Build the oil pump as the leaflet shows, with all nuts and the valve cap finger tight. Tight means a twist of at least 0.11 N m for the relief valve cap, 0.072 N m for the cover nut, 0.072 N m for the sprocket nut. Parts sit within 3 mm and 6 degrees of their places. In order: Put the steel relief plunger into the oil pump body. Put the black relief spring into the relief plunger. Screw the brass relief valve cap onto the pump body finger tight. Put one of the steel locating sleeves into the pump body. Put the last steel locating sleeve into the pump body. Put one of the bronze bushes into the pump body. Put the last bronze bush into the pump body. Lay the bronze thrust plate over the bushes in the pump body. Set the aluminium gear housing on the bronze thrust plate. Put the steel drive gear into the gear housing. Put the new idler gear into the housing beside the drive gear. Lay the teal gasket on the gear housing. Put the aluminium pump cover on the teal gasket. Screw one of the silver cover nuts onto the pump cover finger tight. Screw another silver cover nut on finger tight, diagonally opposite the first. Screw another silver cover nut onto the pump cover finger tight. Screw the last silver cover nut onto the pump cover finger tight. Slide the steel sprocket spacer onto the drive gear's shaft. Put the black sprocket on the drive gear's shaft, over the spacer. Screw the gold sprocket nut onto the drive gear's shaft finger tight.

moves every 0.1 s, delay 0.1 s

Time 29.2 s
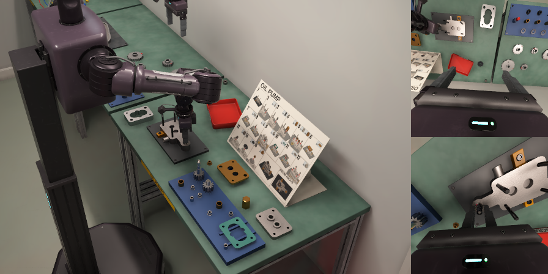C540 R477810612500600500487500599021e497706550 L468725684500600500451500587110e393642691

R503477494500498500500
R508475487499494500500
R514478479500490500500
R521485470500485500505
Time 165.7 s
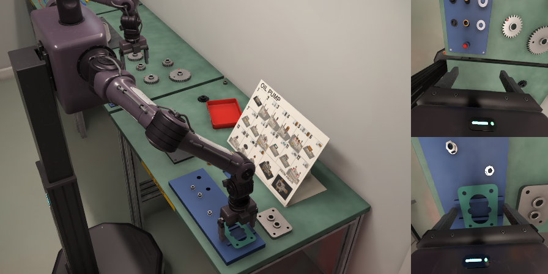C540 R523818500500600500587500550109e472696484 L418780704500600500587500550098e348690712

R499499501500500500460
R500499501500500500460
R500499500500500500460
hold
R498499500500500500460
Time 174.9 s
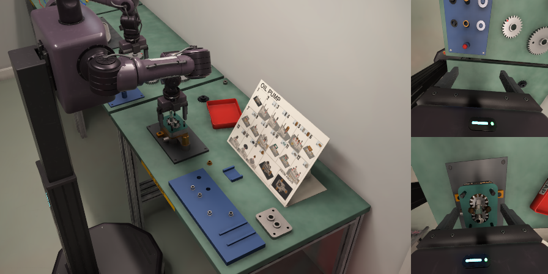C540 R463806635500600500587500549098e489700576 L418780705500600500587500550098e348690712

R500474498
R501466496
R506465490
R512470482
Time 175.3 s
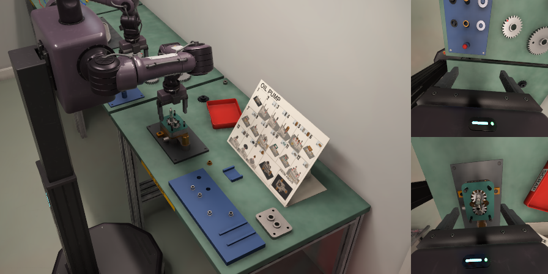C540 R464796635500600500587500549098e491695574 L418780705500600500587500550098e348690712

R521483471500501500500e511484471
R527495463500501500503e512491463
R530503458e511496458
R532506456
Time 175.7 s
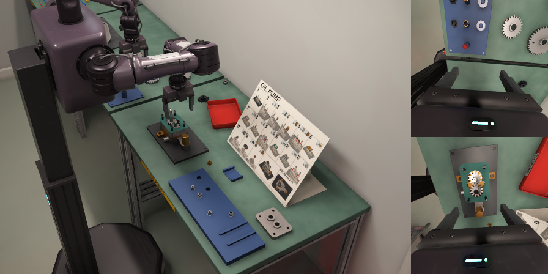C540 R472788624500600500587500549098e496689560 L418780705500600500587500550098e348690712

R533507455
R532507455
R532507455
R533507455500500500504e496497460
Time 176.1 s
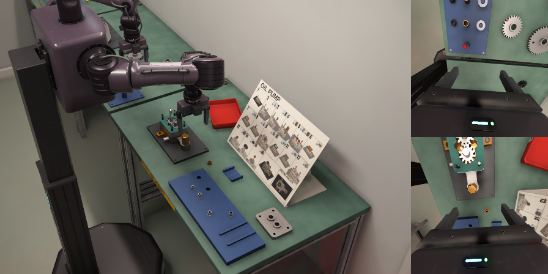C540 R489791602500600500587500549101e498688534 L418780705500600500587500550098e348689712

R533507456
R533507456
R533507455500501500500
R533507455500501500503
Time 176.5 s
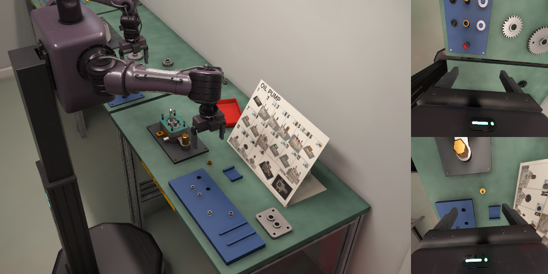C540 R504795582500600500587500549105e494688517 L418780705500600500587500550098e348689712

R532507456e489507471
R532507456
R532507455
R533507456
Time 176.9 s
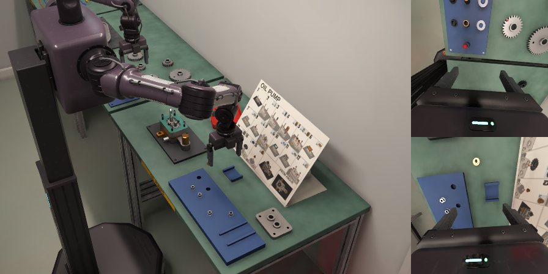C540 R518798563499600500588501548108e489690505 L418780704500600500587500550098e348690712

R533507456
R533506456500501499500
R532507456
R532507456
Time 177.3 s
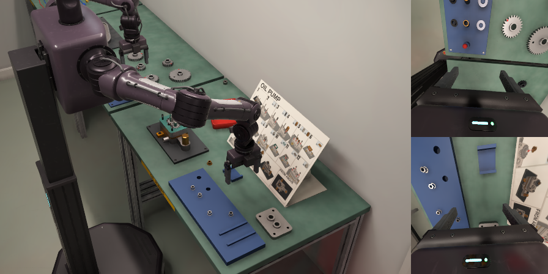C540 R532801545499600500588500548108e487691501 L418780704500600500587500550098e348690712

R533506457
R532507458
R530508460
R525510464e509516517
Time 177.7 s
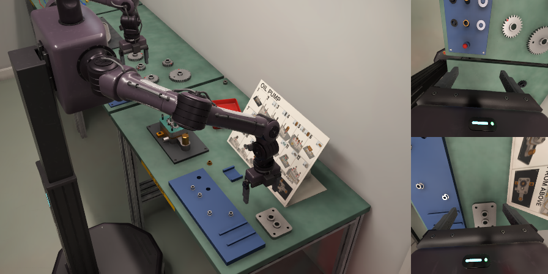C540 R546804526499600500588500548108e488694503 L418780704500600500587500550098e348690712

R518511474e506518517
R512511483
R506509491
R501506497
